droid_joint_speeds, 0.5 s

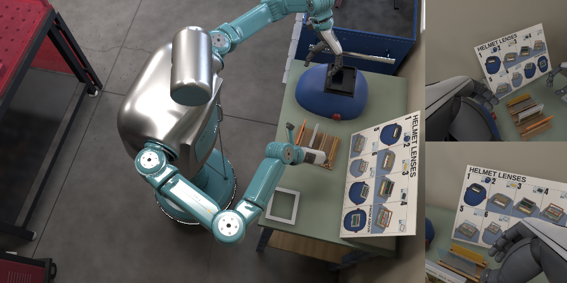R joints 100 23 -91 107 -129 61 -74, 524 58 1015, 0 52 -85, 100 0 0, 22, tips 15 28 124, 21 65 125, 4 65 125. L joints 78 66 -27 111 97 -99 57, 440 293 1163, -18 -48 -86, -97 -3 22, 70, tips 15 -4 124, 21 -89 125, 4 -90 125. Torso joints 275. Base. Camera 455 -509 2244, -21 35 -91, 92 39 -6

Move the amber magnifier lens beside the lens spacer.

[-0.41, 0.06, 0.03, -0.38, -0.28, -0.69, -0.02, 0.77, 0.000, -0.003, 0.002, 0.000, 0.009, 0.002, 0.000, 0.002, 0.002, -0.06, -0.32, -0.10, -0.32, -0.06, 0.18, 0.12, 0.27, 0.000, 0.000, 0.000, 0.000, 0.000, 0.000, 0.000, 0.000, 0.000, 0.000, 0.000, 0.000, 0.000]
